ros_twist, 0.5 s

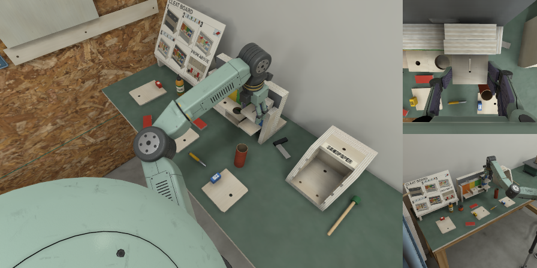R 733 262 189, 19 -1 -98, -7 -100 0, 69. Base. Camera 218 -24 784, 41 46 -79, 72 -70 -3

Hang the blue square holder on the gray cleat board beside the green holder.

twist: {linear: {x: 0.012, y: -0.001, z: -0.035}, angular: {x: 0.00, y: 0.00, z: 0.00}}
gripper: {position: 0.057}
cmd_vel: {linear: {x: 0.000, y: 0.000}, angular: {z: 0.000}}
